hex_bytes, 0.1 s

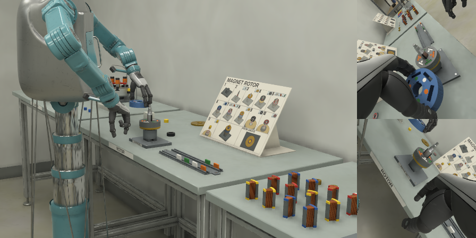R -224 457 1970, 0 100 0, 62 0 78, 29, tips 15 16 124, 15 77 125, 6 44 74. L -172 396 2307, -1 100 0, -69 -1 72, 85, tips 16 3 124, 21 -96 125, 3 -96 126. Base. Camera 551, 0 20 98, 100 -1 0

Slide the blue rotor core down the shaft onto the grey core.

800800800800800800B1B8008008008008008008008008008527447857FE80676B455800800800800800800800800800800800800
